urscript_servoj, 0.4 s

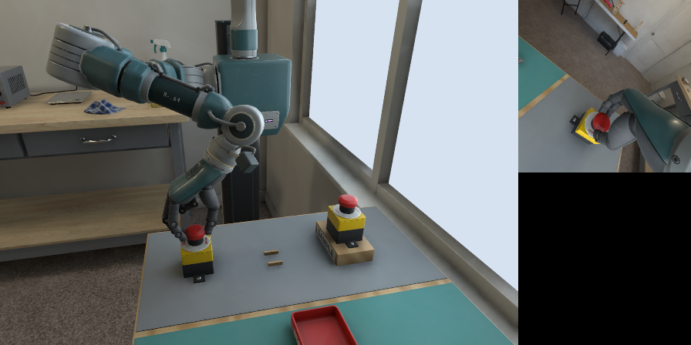R joints 116 35 -120 111 90 -104 156, 477 -181 88, 0 0 -100, 5 -100 0, 31, tips 17 23 124, 24 69 125, 6 69 125, -10 43 56, -22 42 51. Torso joints 575. Base. Camera 1020 -175 465, -88 19 -44, 22 98 0
servoj([2.0208, 0.6196, -2.0924, 1.9452, 1.5716, -1.8134, 2.7202])
rq_move(173)
set_thumb([0.017, 0.023, 0.124])
set_index([0.024, 0.069, 0.125])
set_middle([0.006, 0.069, 0.125])
set_ring([-0.010, 0.043, 0.056])
set_little([-0.022, 0.042, 0.051])
set_torso([0.575])
set_base([0.000, 0.000, 0.0000])

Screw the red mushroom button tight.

servoj([2.0209, 0.6155, -2.0950, 1.9401, 1.5845, -1.8137, 2.7297])
rq_move(212)
set_thumb([0.017, 0.029, 0.123])
set_index([0.024, 0.065, 0.125])
set_middle([0.006, 0.065, 0.125])
set_little([-0.021, 0.041, 0.052])
set_base([0.000, 0.000, -0.0002])
